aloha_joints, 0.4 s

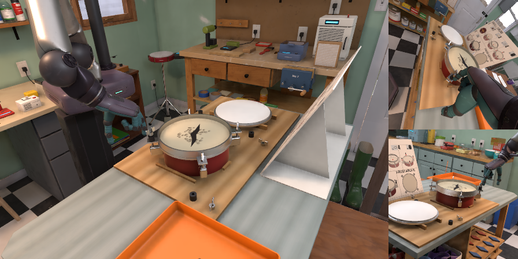R joints 32 29 10 108 41 55 -121, 458 -53 118, 0 0 -100, 33 94 0, 53, tips 15 -1 124, 16 91 126, 7 43 74, -10 40 66, -21 39 60. Torso joints 754. Base. Camera 1024 -319 469, -64 58 -50, 69 72 -5
[0.553, 0.501, 0.170, 1.880, 0.714, 0.952, -2.118, 0.55, 0.015, -0.001, 0.124, 0.016, 0.091, 0.126, 0.007, 0.043, 0.074, -0.010, 0.040, 0.066, -0.021, 0.039, 0.060, 0.754, 0.000, 0.000, 0.000]

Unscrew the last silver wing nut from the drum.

[0.535, 0.520, 0.174, 1.849, 0.713, 0.944, -2.092, 0.56, 0.015, -0.001, 0.124, 0.013, 0.094, 0.125, 0.007, 0.043, 0.074, -0.010, 0.041, 0.065, -0.021, 0.039, 0.059, 0.754, 0.000, 0.000, 0.000]
